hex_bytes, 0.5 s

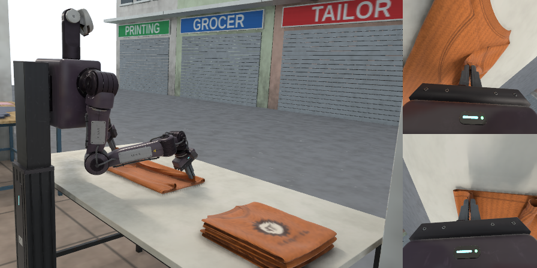R -24 481 1604, 33 88 34, -61 48 -63, 4. L -451 441 1903, 24 90 36, 12 -40 91, 4. Base. Camera 524, 1 18 98, 100 -5 0

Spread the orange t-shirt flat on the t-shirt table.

7FE75D7DE800800800FFF74894B75E7C18EC8DBF1F800800800
